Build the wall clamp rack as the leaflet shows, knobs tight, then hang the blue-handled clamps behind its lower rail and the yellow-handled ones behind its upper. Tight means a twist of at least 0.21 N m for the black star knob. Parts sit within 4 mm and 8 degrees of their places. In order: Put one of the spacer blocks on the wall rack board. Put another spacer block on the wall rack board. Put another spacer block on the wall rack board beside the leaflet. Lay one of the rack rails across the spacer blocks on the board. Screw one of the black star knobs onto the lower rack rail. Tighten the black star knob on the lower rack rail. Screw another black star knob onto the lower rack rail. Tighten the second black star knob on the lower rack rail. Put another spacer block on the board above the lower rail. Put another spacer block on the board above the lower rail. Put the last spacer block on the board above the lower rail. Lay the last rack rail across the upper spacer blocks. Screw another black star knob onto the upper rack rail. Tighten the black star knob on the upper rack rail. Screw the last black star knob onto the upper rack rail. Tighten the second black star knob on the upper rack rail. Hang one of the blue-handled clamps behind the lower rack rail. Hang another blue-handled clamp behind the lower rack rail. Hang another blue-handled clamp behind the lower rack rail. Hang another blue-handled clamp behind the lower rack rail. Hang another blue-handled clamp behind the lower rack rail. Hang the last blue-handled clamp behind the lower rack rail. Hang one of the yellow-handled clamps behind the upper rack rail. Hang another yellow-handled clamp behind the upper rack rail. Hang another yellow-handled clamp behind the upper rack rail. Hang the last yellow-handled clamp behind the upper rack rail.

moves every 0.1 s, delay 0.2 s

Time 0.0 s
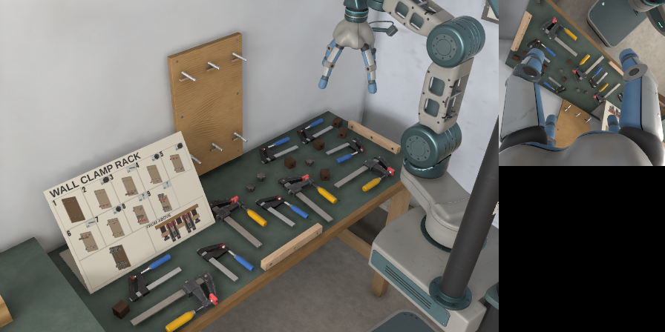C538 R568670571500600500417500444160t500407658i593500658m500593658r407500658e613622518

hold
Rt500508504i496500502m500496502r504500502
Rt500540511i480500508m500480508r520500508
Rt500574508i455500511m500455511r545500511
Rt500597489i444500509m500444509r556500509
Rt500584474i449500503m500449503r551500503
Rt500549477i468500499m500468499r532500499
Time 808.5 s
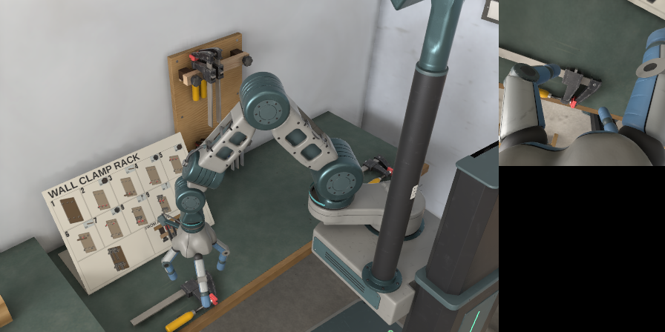C538 R465764477501600498597500526105t500438657i624500638m500562658r376500638e506640484

R499504499
R499505499
R499505499
R499505499
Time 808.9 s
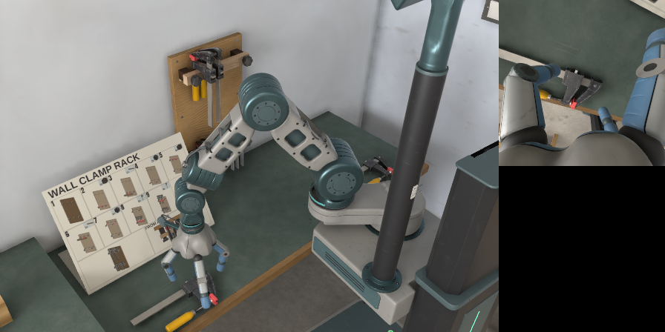C538 R464765477501600498597500526105t500438657i624500638m500562658r376500638e505641484

R499506499
R499506499
R499505500
R499505500
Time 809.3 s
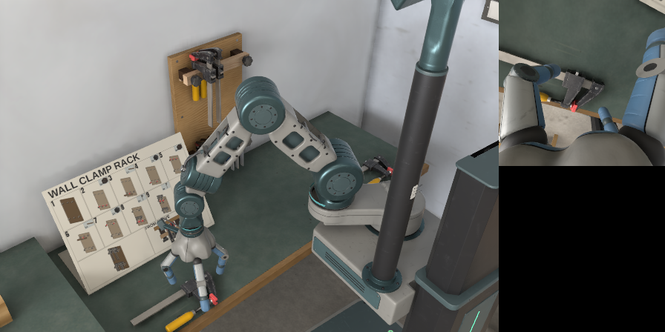C538 R464768476501600498597500526105t500438657i624500638m500562658r376500638e504643483

R500506500
R500506500
R500505500
R500505500
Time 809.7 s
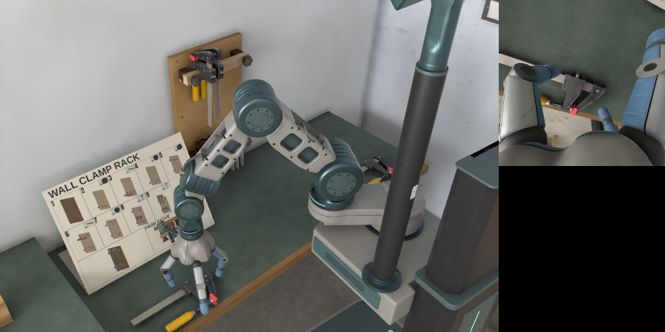C538 R464770476501600498597500526105t500438657i624500638m500562658r376500638e502644483

R500506500
R500506500
R501505500
R501505500
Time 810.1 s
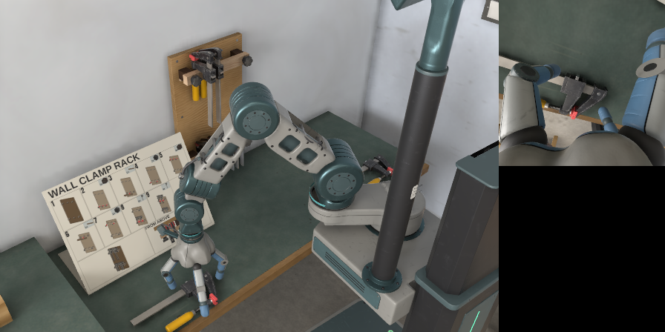C538 R463773476501600498597500526105t500438657i624500638m500562658r376500638e501646483

R501506500
R500505500
R499503500
R500502500
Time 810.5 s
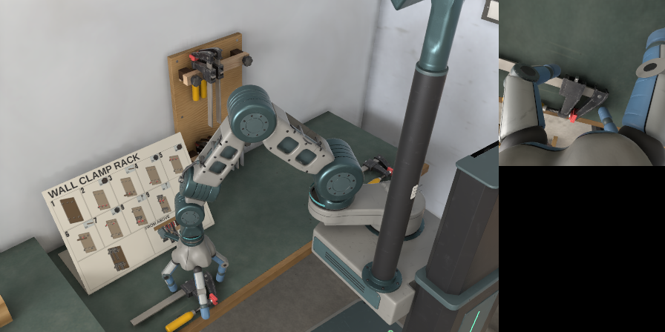C538 R464775476501600498597500526105t500438657i624500638m500562658r376500638e499647483

R500502500
R500502500
R500501501
R500501501
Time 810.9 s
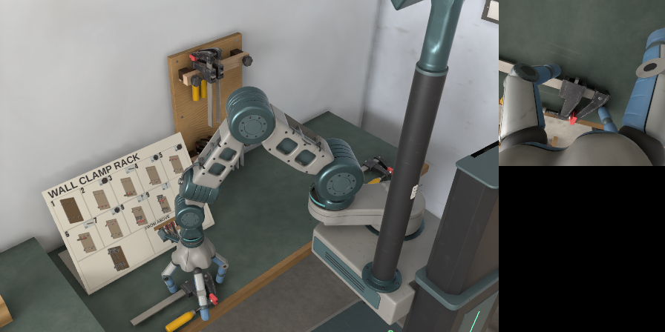C538 R464776476501600498597500526105t500438657i624500638m500562658r376500638e499648482

R500501500
R500501500
hold
R501501500
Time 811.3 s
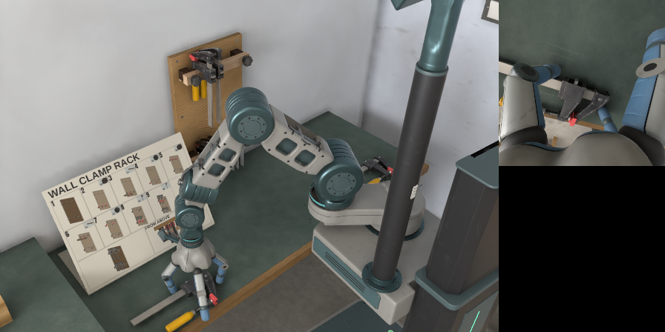C538 R464776476501600498597500526104t500438657i624500638m500562658r376500638e499648483

hold
R500500500
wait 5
R500500499t500505501m500495500
R501499498t500505500
Rt500505500
Rt500505500m500495500
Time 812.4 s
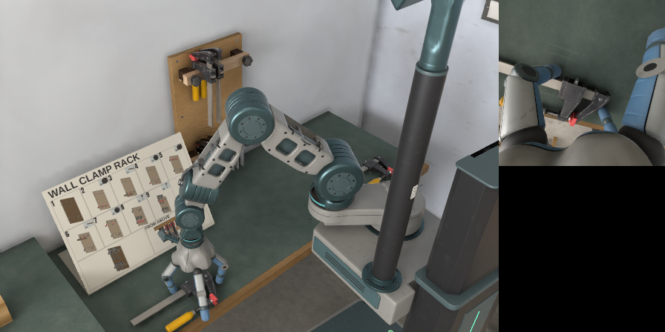C538 R464776476501600498597500526097t500442658i624500638m500558658r376500638e499648482

Rt500505500m500495500
Rt500505500m500495500
Rt500505500m500495500
R500500500t500505500m500500499
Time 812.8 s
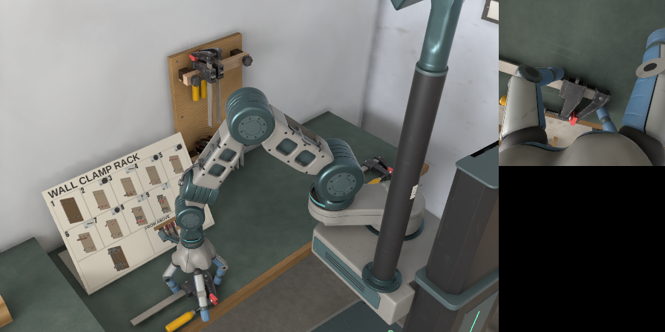C538 R464776476501600498597500525088t500447658i624500638m500554658r376500638e499648482

Rt500505500
Rt500504499i499500501m500493499
Rt500512497i496500504m500477496r503500503
Rt500520495i493500506m500464491r506500506
Rt500523494m500463489r507500506
Rt500524494i493500505m500463489r508500506
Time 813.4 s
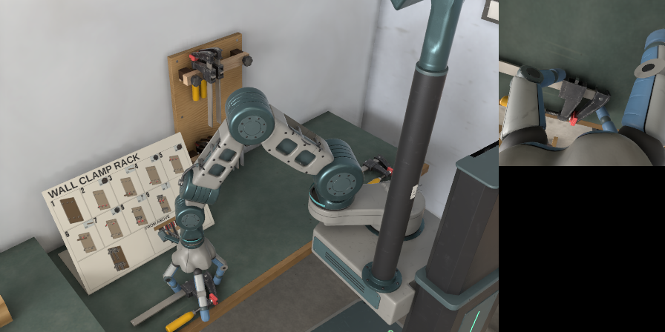C538 R464776476501600498597500525084t500450657i621500641m500552657r378500640e499648482

Ri493500505r507500506
Ri493500505r507500505
R500499500i493500505r507500505
R500498500i493500505r506500504
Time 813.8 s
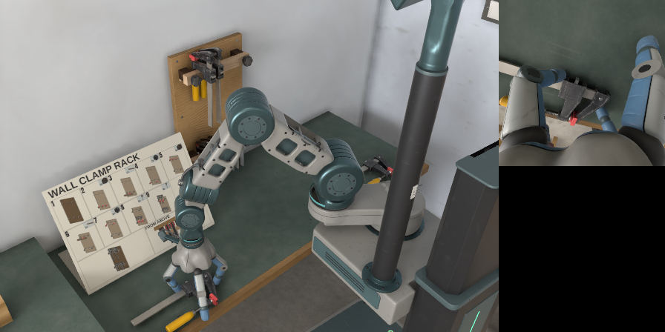C538 R464776476501600498597499526083t500450657i613500647m500552657r387500647e499648482

R500496500i493500504r506500504
R500493500i493500504
R500490500i493500504
R501489500i493500503
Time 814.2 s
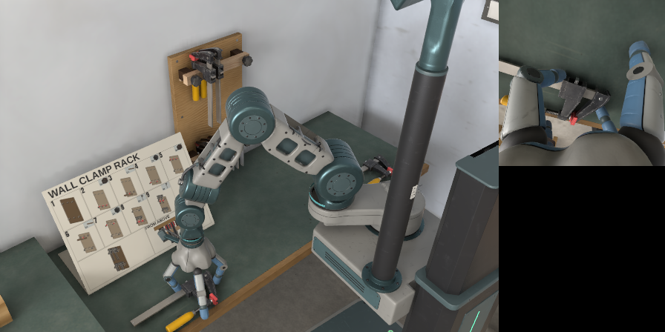C538 R464775476501600498597500526083t500450657i605500652m500552657r394500652e499647482

R501488499
R501487499
R500487498
R500487498
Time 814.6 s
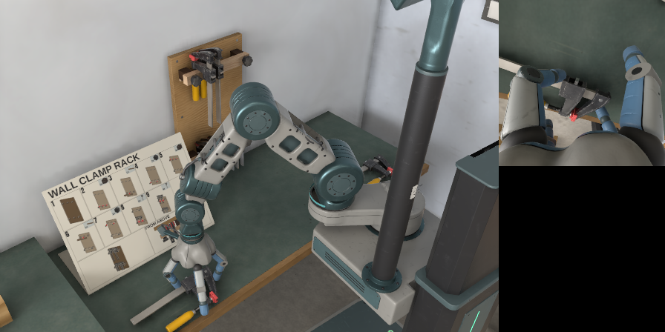C538 R464770475501600499597500526083t500450657i598500655m500552657r395500653e502644482

R501486498
R501486498
R501486497
R501486498
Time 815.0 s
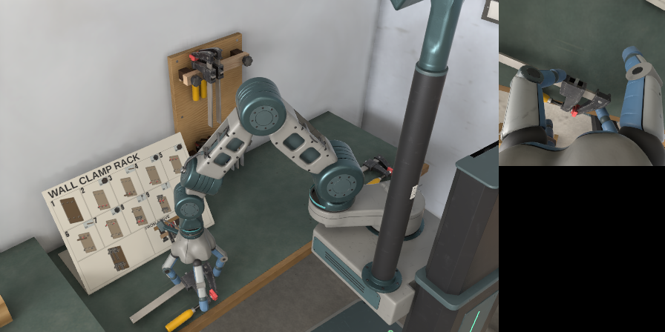C538 R464764474501600499597500526083t500450657i598500655m500552657r395500653e505641482

R500486499
R500487502500499500500
R498488505500498500500
R498490508499497500500
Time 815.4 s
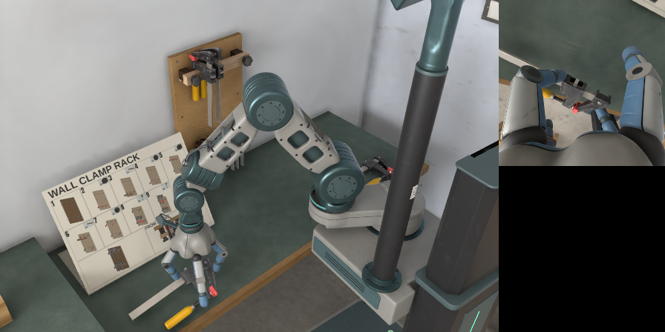C538 R464760474501600499597500526083t500450657i598500655m500552657r395500653e509638481

R497490510499496500500
R497491511500496500500
R497493511500497500500
R497495511499497501500
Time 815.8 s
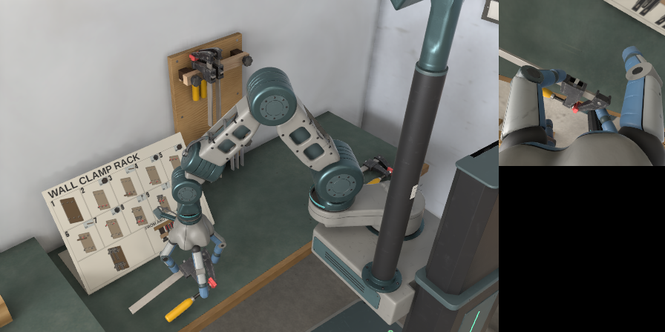C538 R463756478501600499595499531083t500450657i598500655m500552657r395500653e510637484

R498496510
R499497507500498500500
R499498504
hold
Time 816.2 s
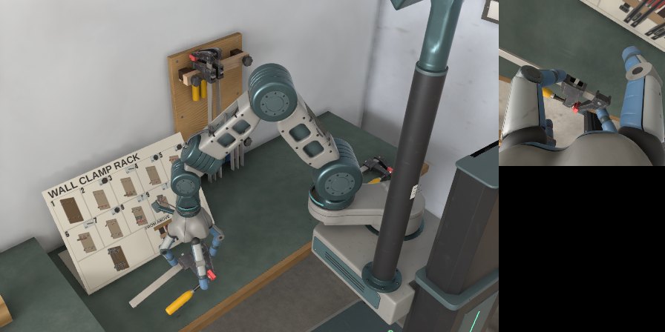C538 R462755482501600499594500535083t500450657i598500655m500552657r395500653e511636487

hold
hold
Rt500521495i508500496r499500499
Ri513500493r496500497
Ri513500493r510500505
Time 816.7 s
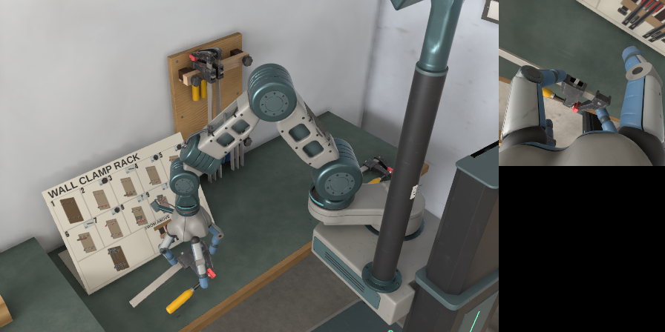C538 R462755483501600499594499535083t500450657i599500655m500552657r395500653e510637487

R500498500499500500500i512500492r513500507
Ri511500492
Ri510500492r513500506
Ri509500493r514500505
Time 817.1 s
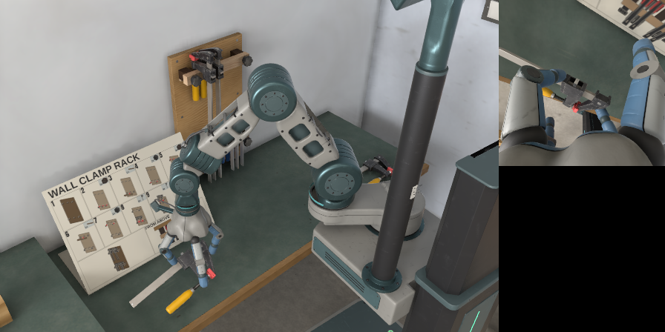C538 R462755483501600499594500535083t500450657i614500646m500552657r405500658e510637487

Rr514500505
Rr514500504
Rr514500503
hold
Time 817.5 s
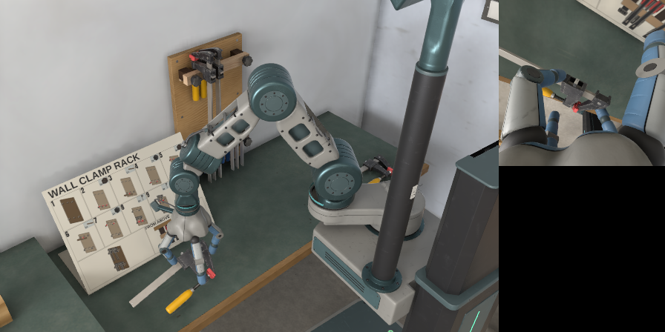C538 R462755483501600499594500535083t500450657i623500639m500552657r422500664e510637487

hold
Rr495500498
Rr514500502
Rr514500502
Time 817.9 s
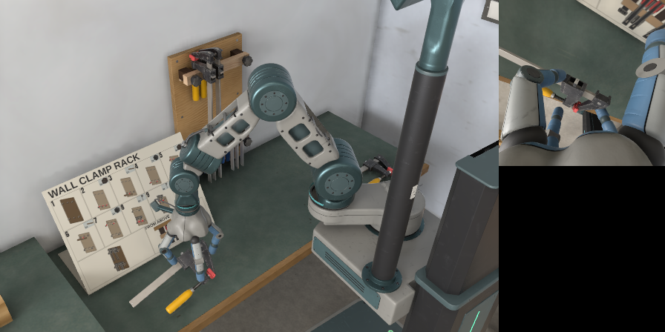C538 R462755483501600499594500535083t500450657i623500639m500552657r428500665e510637487

Rr514500502
Rr514500501
Rr514500500
Rr514500500
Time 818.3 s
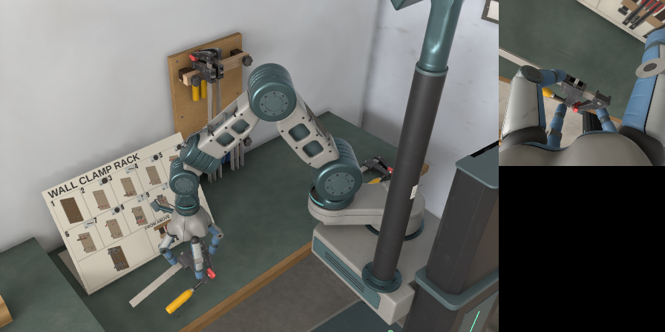C538 R462755483501600499594500535083t500450657i623500639m500552657r445500667e510637487

Rr514500499
hold
hold
Rr502500499
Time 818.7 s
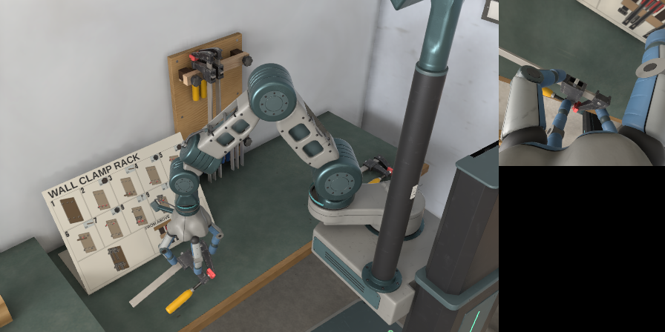C538 R462755483501600499594500535083t500450657i623500639m500552657r459500666e510637487

Rr514500497
hold
Rr514500497
Rr514500496
Rr513500496
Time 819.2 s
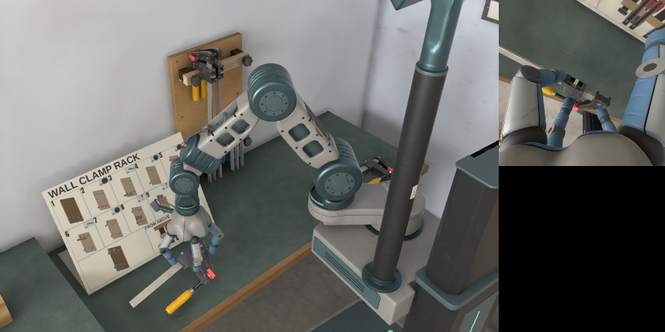C538 R462755483501600499594500535083t500450657i623500639m500552657r467500665e510637487

Rr513500496
hold
hold
R501491502501498501500
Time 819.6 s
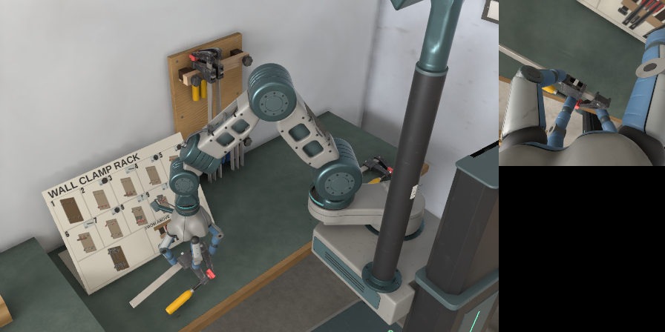C538 R462755483501600499594500535083t500450657i623500639m500552657r472500663e510637487

R502481504502496502500
R505470506504494502500
R507464508505493502500
R507466509507491503500
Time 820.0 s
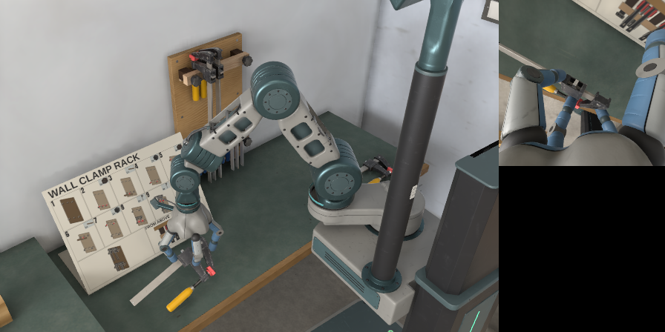C538 R462750484499600501592500539083t500450657i623500639m500552657r473500663e516633487

R508471510508489504500
R509475511508488504500
R510477512508488504500e526491496
R511479513509489503500e525493496
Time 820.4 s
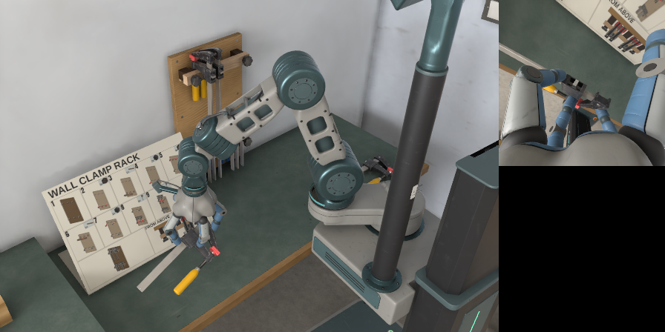C538 R465737488493599511586500552083t500450657i623500639m500552657r473500663e528627486

R511481513509489503500
R512482514509489504500
R512483515508489504500
R512483515508489504500
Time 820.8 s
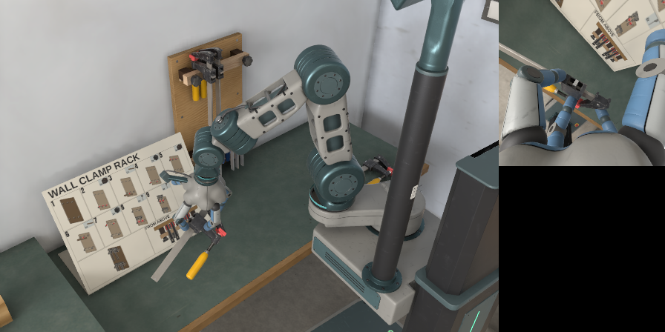C538 R470728494485596522576497565083t500450657i623500639m500552657r473500663e540625486

R513484516509489504500
R513484516509489504500
R513485515508489503500
R511487514507490503500
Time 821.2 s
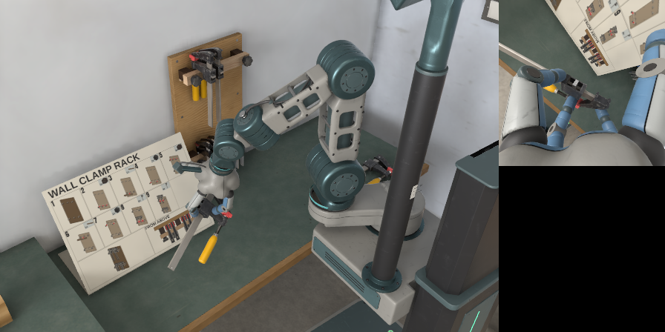C538 R475721501474592531564492577083t500450657i623500639m500552657r473500663e552624489

R510488512507491503500e518503520
R508488511506493502500e510502536
R507490512505494502500e501501545
R508491511504494502500e499500542
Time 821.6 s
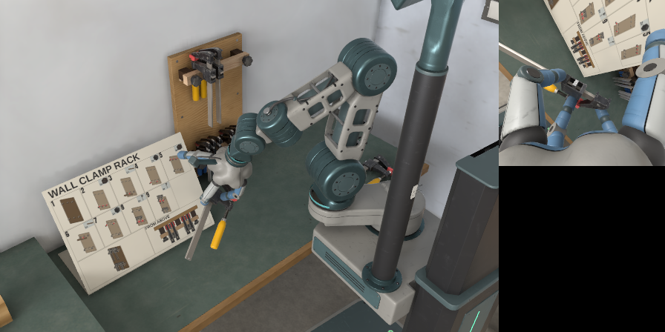C538 R479716506465586536552486584083t500450657i623500639m500552657r473500663e561625499

R508491509504494502500e501500533
R508489509505493502500e504501529
R510486513507490503500e507502532
R512482516508489504500e510501535
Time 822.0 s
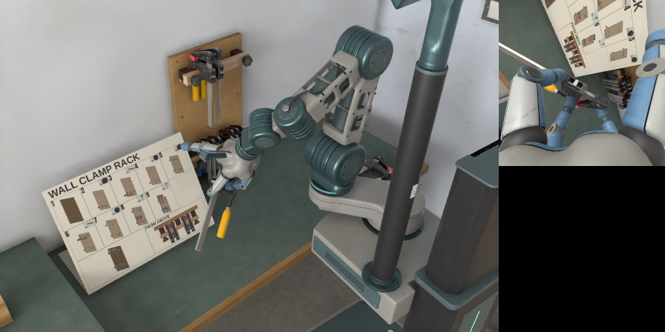C538 R482712511459582539545481587083t500450657i623500639m500552657r473500663e562625514

R513481518508489504500
R512481518508488503500
R512481519508488503500
R513480520508489504500
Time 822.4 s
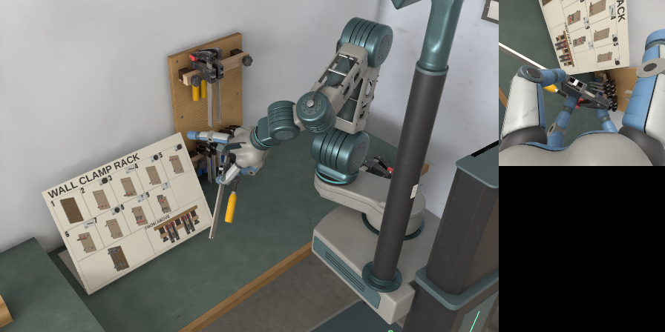C538 R487705518448575541532472591083t500450657i623500639m500552657r473500663e568626529

R513480521508489504500
R513479521509489504500
R513479522509489504500e534502521
R513479522508489504500e540503519
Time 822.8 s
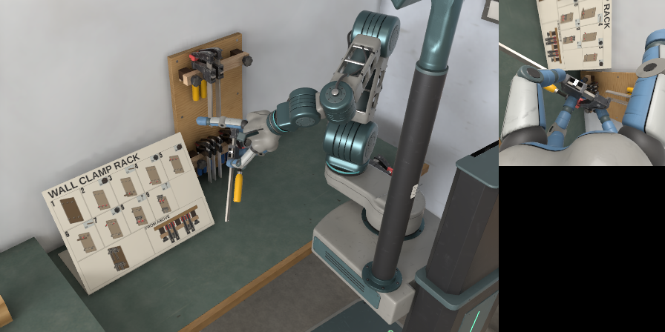C538 R492695528436566540516461591083t500450657i623500639m500552657r473500663e578627542

R513479523508489504500e544505519
R512478523508489504500e547507517
R511479522508488504500e551509512
R511478522508488504500e554510506
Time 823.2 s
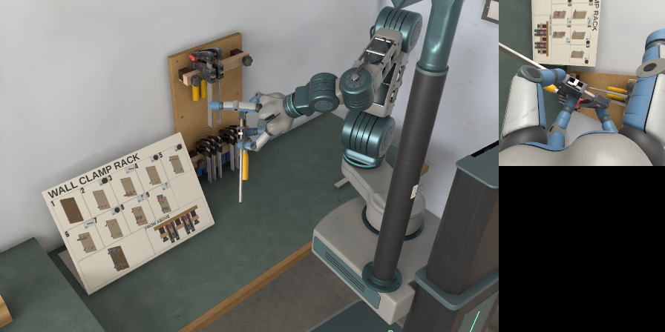C538 R497687537427558536505451587083t500450657i623500639m500552657r473500663e596629549

R510477522508489504500e556513497
R509477521508489504500e556515486
R509477519508489504500e554516469
R509478518508489504500e546511444
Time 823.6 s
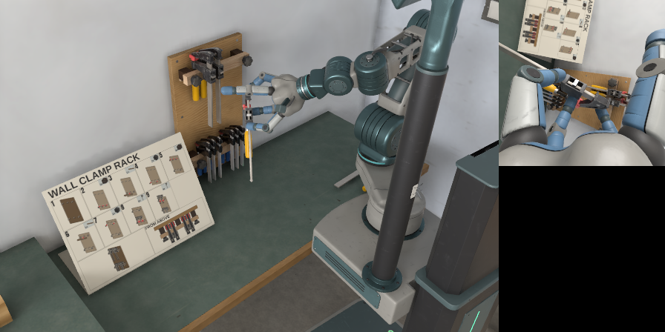C538 R501677547418549529492439579083t500450657i623500639m500552657r474500663e620634548

R507477517508489505500e528498425
R506476517508488505500e504485425
R505475518508488504500e486480445
R504474519508488504500
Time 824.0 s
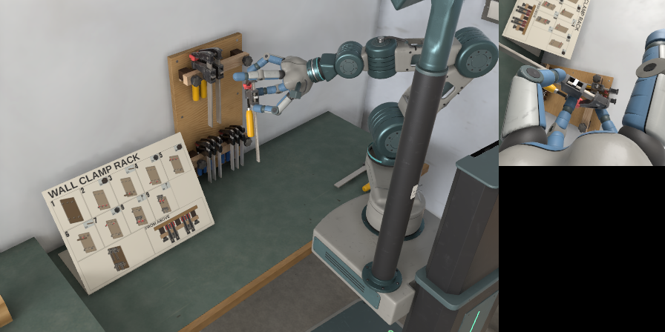C538 R504667554411541521484429569083t500450657i623500639m500551657r474500663e632633521

R503474518508488505500
R503474518508488505500
R503472518508488505500
R501471518508488504500
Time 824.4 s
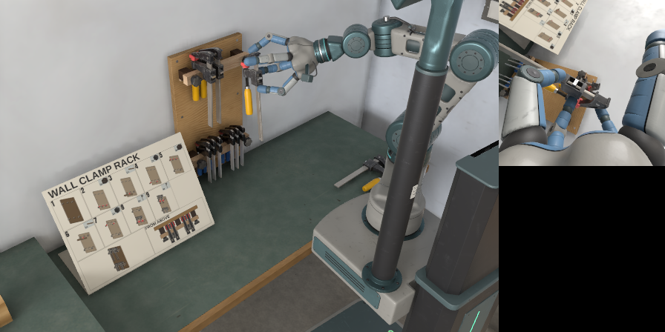C538 R506657561407535511478421558083t500450657i623500639m500551657r474500663e622627514

R500470518508488504500
R499473517507490504500
R499484511504494503500
R499494503
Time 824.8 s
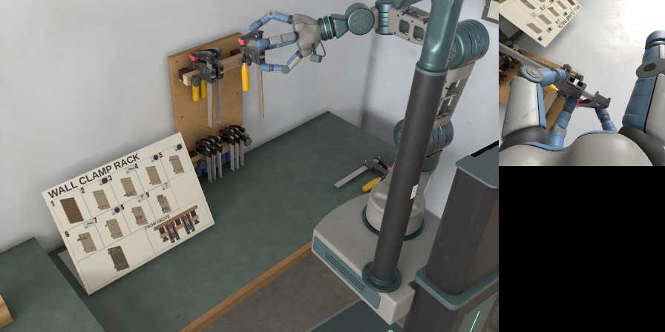C538 R507645568404529499473414543083t500450657i623500639m500551657r474500663e614624523

hold
hold
hold
R500497501501500501500
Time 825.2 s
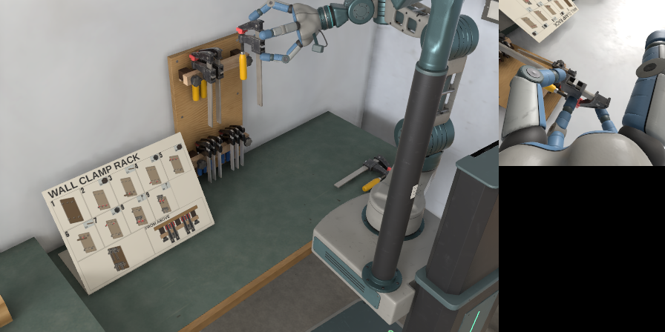C538 R507642570404528496473413540083t500449657i623500639m500551657r474500663e613624525

R499484508503497502500
R496473517505494503500
R489478526505494502500
R482488530504495502500
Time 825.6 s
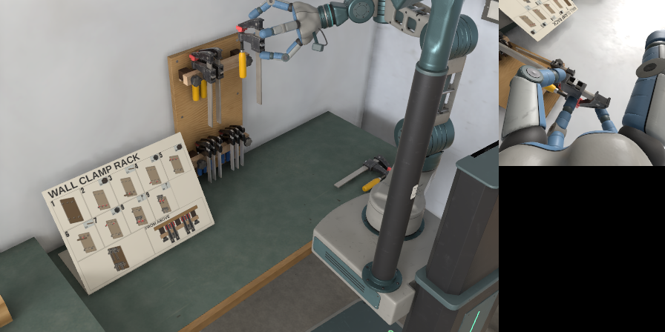C538 R506638572404526494473411537083t500449657i623500639m500551657r474500663e610624530

R476496530
R475499528
R479500522
R484500516
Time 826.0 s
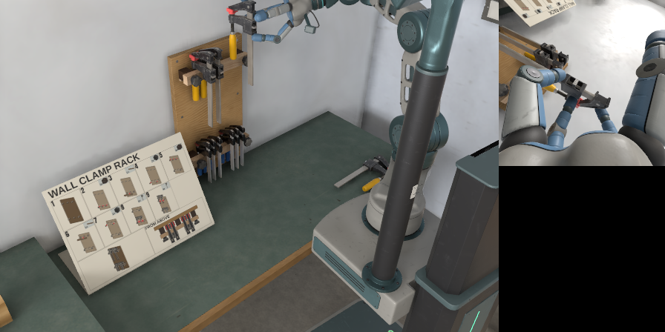C538 R497634586404526489472409532083t500449657i623500639m500551657r474500663e599627547

R492499509
R498499503
hold
hold
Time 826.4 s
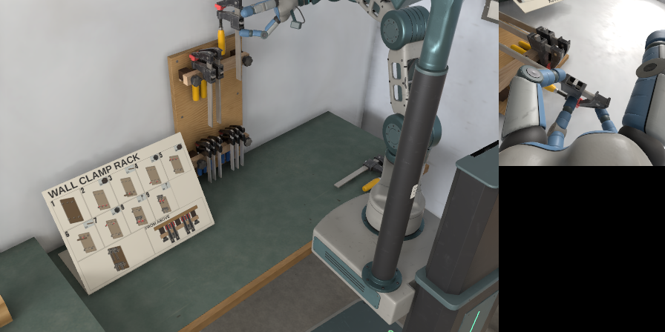C538 R493634590404525489473409532083t500449657i623500639m500551657r474500663e595628551

hold
R500499500
R499499501
R498500502
R497501503500501501500
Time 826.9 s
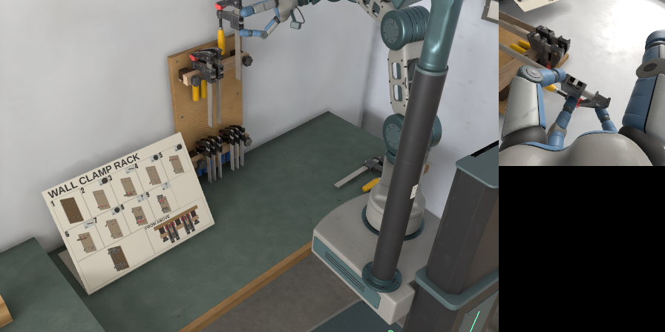C538 R492634590404525489473409532083t500449657i623500639m500551657r474500663e595628551

R497502503
R498503502501501500500
R499505501
R500505500
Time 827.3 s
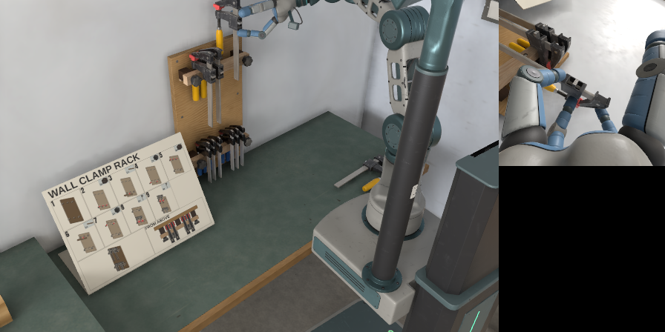C538 R491635592404524490474409532083t500449657i623500639m500551657r474500663e595629552

R501504500
R501505500
R501505500
R500505499
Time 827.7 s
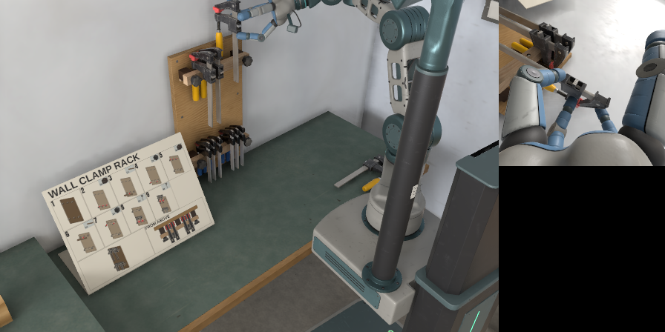C538 R491638592404525491473409532083t500449657i623500639m500551657r474500663e595628551

R500505499
R500505499
R501504500
R501505500
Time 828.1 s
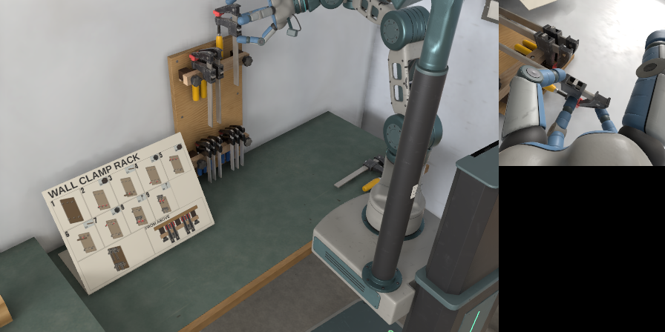C538 R491641592404525491473409532083t500449657i623500639m500551657r474500663e595628551

R501505500
R500505500
R500505500
R500505500
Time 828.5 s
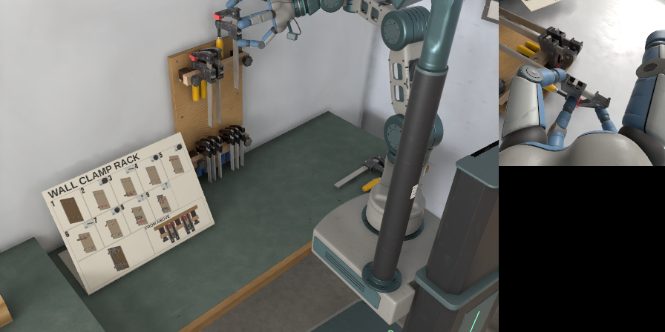C538 R491643592404525491473409532083t500449657i623500639m500551657r474500663e596628551

R501504500
R501504499
R500504499
R500504499
